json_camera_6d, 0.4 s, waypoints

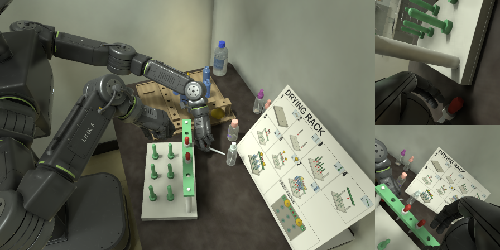R -78 26 768, 1 66 75, 99 -12 10, 26, tips 13 20 105, 20 59 105, 6 59 105, -8 34 56, -18 33 50. L 73 71 1071, 46 67 58, 27 -73 63, 28, tips 13 -19 104, 20 -59 106, 5 -60 105, -8 -33 55, -18 -33 50. Base. Camera 875, -1 -67 -75
{"right": {"position": [-0.078, 0.026, 0.768], "rotation": [-0.154, -0.741, 0.654, 0.988, -0.120, 0.096], "gripper": 0.026, "thumb": [0.013, 0.020, 0.105], "index": [0.020, 0.059, 0.105], "middle": [0.006, 0.059, 0.105], "ring": [-0.008, 0.034, 0.056], "little": [-0.018, 0.033, 0.050]}, "left": {"position": [0.073, 0.071, 1.071], "rotation": [-0.843, 0.134, 0.521, 0.272, -0.729, 0.628], "gripper": 0.028, "thumb": [0.013, -0.019, 0.104], "index": [0.020, -0.059, 0.106], "middle": [0.005, -0.060, 0.105], "ring": [-0.008, -0.033, 0.055], "little": [-0.018, -0.033, 0.050]}, "base": [0.000, 0.000, 0.000]}

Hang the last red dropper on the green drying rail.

{"right": {"position": [-0.078, 0.026, 0.768], "rotation": [-0.154, -0.741, 0.654, 0.988, -0.120, 0.097], "gripper": 0.026, "thumb": [0.013, 0.020, 0.105], "index": [0.020, 0.059, 0.105], "middle": [0.006, 0.059, 0.105], "ring": [-0.008, 0.034, 0.056], "little": [-0.017, 0.033, 0.050]}, "left": {"position": [0.073, 0.080, 1.079], "rotation": [-0.842, 0.135, 0.522, 0.272, -0.730, 0.627], "gripper": 0.029, "thumb": [0.013, -0.018, 0.104], "index": [0.020, -0.059, 0.106], "middle": [0.005, -0.061, 0.105], "ring": [-0.009, -0.034, 0.056], "little": [-0.017, -0.033, 0.050]}, "base": [0.000, 0.000, 0.000]}
